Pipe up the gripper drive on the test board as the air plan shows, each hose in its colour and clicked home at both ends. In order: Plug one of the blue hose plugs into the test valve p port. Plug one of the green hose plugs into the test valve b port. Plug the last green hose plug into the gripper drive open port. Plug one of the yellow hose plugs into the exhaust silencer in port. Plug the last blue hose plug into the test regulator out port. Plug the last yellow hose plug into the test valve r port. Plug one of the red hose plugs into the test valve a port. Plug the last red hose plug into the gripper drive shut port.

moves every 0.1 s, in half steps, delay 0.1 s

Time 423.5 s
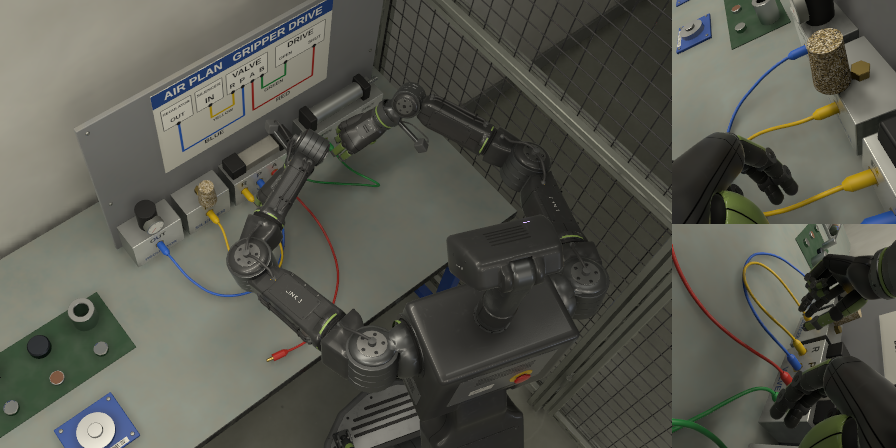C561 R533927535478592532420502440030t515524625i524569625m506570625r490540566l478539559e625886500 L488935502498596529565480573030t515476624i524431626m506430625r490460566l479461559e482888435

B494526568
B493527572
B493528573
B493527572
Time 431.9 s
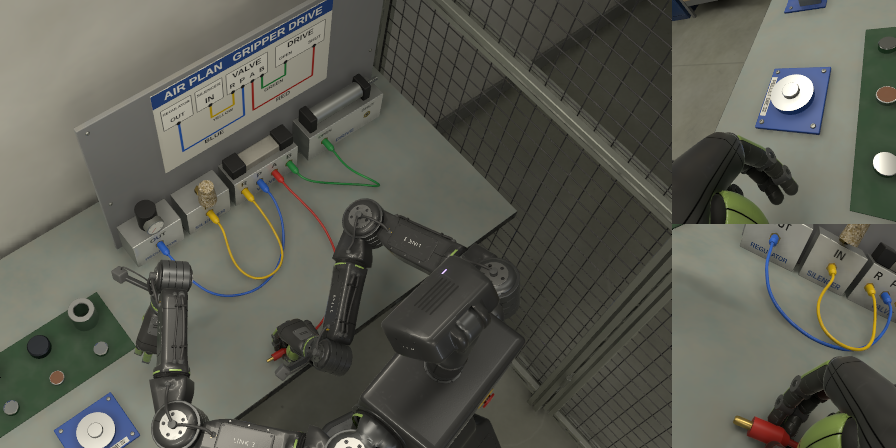C561 R501959420480598496454495589010t515536623i523562625m506561624r490540559l479540553e545899470 L430935416485596525522479595030t515476624i524431626m506430625r490460566l479461559e457888356

R502486499t501509497i499493498m500495499r500501499l500501499
R504478501t501507499i499495499m500497500l500501499 L507496502
R508464510501500502500t501507498r499501499 L523496517501504502500
R510448524501500504500t501508498m500497499r499501499 L540496535501508502500e506494530
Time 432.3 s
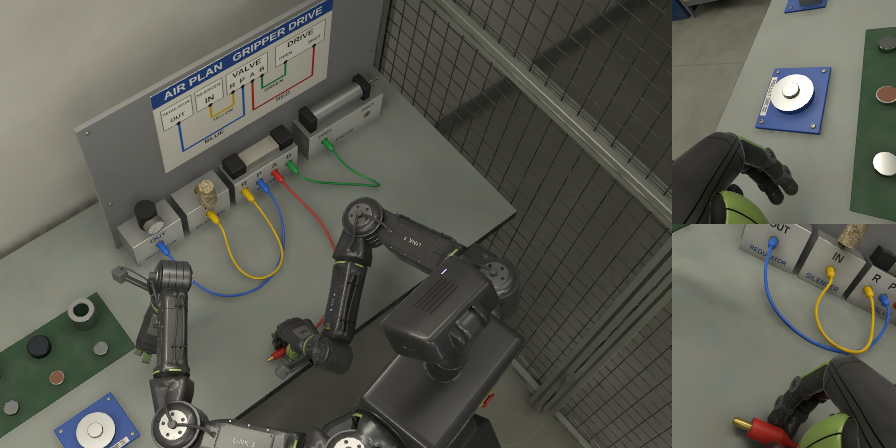C561 R501957420481598496454495588010t515536623i523561625m506560624r490541557l478541551e545898471 L430935416485596525522479595030t515476624i524431626m506430625r490460566l479461559e457888356

R516432539501500508500t501509497i500494498m500496498 L551496548501518504500e507492533
R519422555500500511500 L554496553502530506500e508496529
R519432574501500510500 L551498550503536508500
R518448587504500511500t502511497i499494498m499495498r500501499e572450566 L545496544503536508500
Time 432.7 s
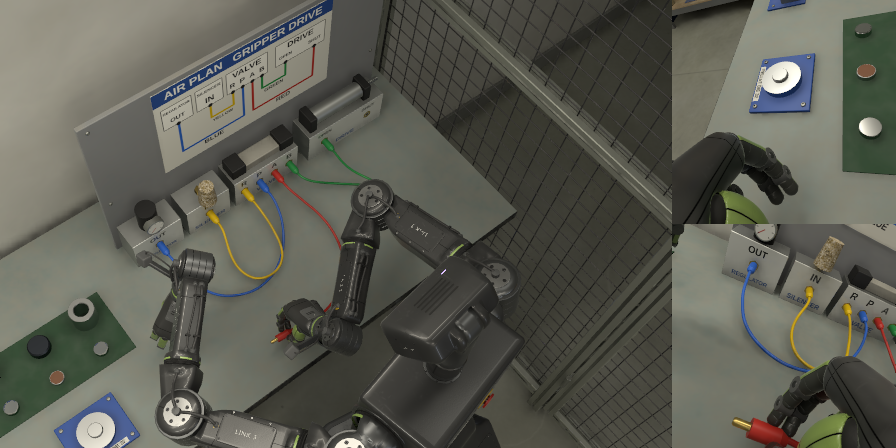C561 R504943429475597496454492588010t515536623i524560625m507560624r490542556l478542551e550890479 L440935426486595528536479591030t515476624i524431626m506430625r490460566l479461559e459888362

R514466595506500511500t502509498m499496499e584454566 L542496541505536507500
R510478600506500511500e595462560 L542496541506536506500
R506486602507500508500t501509497 L540498541506534506500
R506488602507500508500t501510497 L540498541505534507500
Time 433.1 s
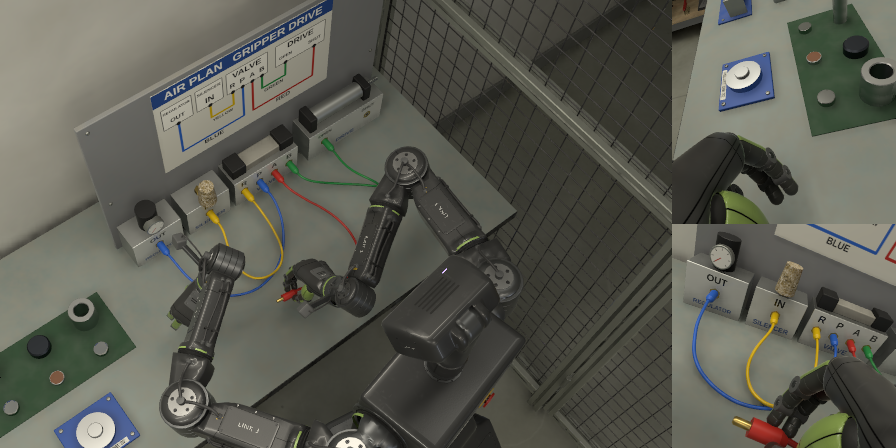C561 R506935449467595499455485588010t516535624i524560625m506560625r490543556l478542551e568880493 L449935436490593534560479577030t515476624i524431626m506430625r490460566l479461559e460887365

R508492603506500506500 L542496541506536504500
R510494602508502506500e591484523 L541496539506536504500
R514494601508504504500e579482513 L539498539506536504500
R518496600505508502500t501512496i499493498m500495498e575490508 L539498539508536504500
